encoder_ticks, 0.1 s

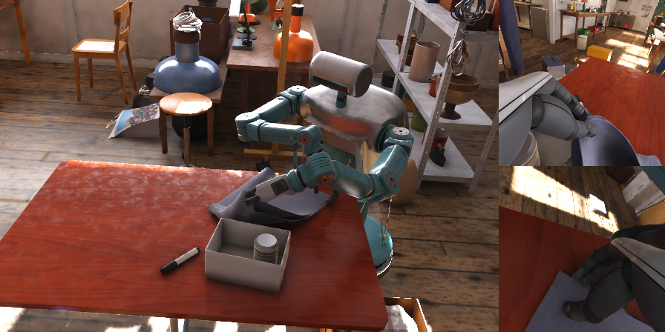R joints 110 0 -77 102 85 -74 5, 425 135 759, 2 -13 -99, -12 98 -13, 40, tips 15 19 124, 21 74 125, 4 74 125. L joints 111 25 -43 53 80 -69 37, 808 156 932, 1 -74 -68, -100 -3 2, 0, tips 14 -36 126, 20 -51 126, 5 -51 125. Torso joints 34. Camera 1559 921 1684, -59 -61 -52, -74 67 5
3300,2046,1166,3212,3010,1204,2100,40,15,19,124,21,74,125,4,74,125,3311,2334,1559,2647,2953,1260,2469,0,14,-36,126,20,-51,126,5,-51,125,34

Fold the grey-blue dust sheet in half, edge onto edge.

3299,2044,1164,3210,3009,1202,2100,42,15,19,124,22,77,126,4,75,125,3326,2322,1557,2626,2931,1221,2699,0,17,-58,119,20,-40,122,5,-46,123,34
